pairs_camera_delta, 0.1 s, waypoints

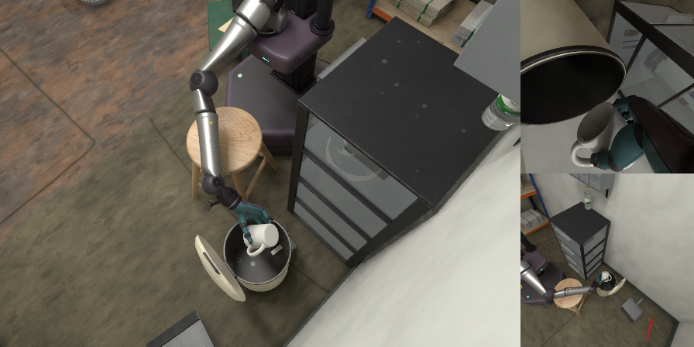R -4 215 1142, 39 88 -27, 69 -8 72, 69, tips 16 7 125, 21 90 125, 5 92 125, -13 91 122, -28 88 109. Camera 1565, -4 -40 -91

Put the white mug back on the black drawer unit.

position x=+8 y=+1 z=-3 rotation rx=-3.7 ry=-10.6 rz=+0.6 grip=-14 thumb thumb_x=+0 thumb_y=+35 thumb_z=-6 index index_x=-1 index_y=-19 index_z=-1 middle middle_x=-1 middle_y=-11 middle_z=-1 ring ring_x=+0 ring_y=-6 ring_z=-1 little little_x=+0 little_y=+0 little_z=+0
